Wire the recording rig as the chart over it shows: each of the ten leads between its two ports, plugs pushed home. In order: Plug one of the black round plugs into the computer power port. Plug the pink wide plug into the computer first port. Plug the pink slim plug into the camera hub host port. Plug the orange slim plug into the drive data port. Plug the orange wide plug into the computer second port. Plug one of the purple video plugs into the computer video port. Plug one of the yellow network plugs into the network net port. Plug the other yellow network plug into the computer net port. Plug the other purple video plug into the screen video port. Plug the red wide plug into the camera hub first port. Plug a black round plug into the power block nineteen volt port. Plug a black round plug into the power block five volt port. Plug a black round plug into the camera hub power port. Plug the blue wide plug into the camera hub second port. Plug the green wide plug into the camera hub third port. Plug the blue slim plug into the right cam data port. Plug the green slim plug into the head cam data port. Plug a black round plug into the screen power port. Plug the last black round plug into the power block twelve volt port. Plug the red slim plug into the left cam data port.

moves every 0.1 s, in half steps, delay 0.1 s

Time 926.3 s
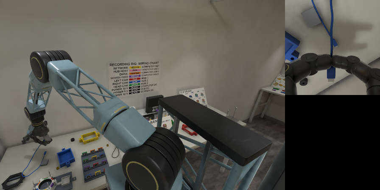C522 R328672436484598511404483520000t500487658i530602673m500507661r470602673e410528382

R495368497502568492500i500495502m500488492
R494368499500568492500t500508495m500486491
R494370499500568492500i500498501r500498500
R498368500500570492500
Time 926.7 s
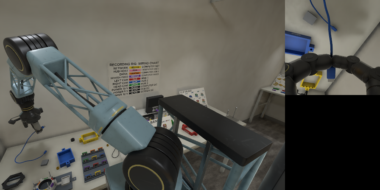C522 R328648436494599516420486559000t500488658i530596676m500507661r470597676e407515366

R498366498498570491500i500499501r500498500
R497366497498568491500i500499500
R498368500495568493500
R498368498495568493500
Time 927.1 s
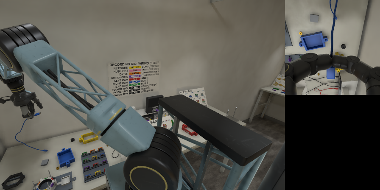C522 R327616435507599514465490593000t500488658i530595676m500507661r470594676e406510357

R503370497495566495500
R508378491495562495500
R525398479495550495500
R542422464497536497500
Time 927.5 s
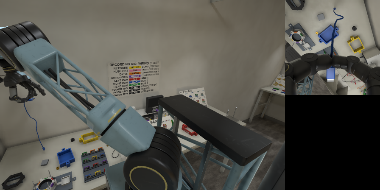C522 R329589434515599505511493599000t500488658i530595676m500507661r470594676e407509357

R562448450497522497500
R575468444498510498500
R560484460498504498500
R527492481
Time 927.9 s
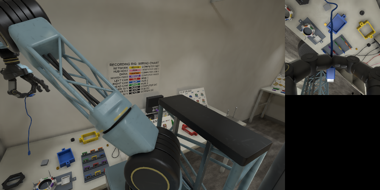C522 R342580423516599502525495597000t500488658i530595676m500507661r470594676e415494348

hold
R498504502m500487492
Rt500505497i500499501m500491495r500499501
Rt500504498m500493496r500500501
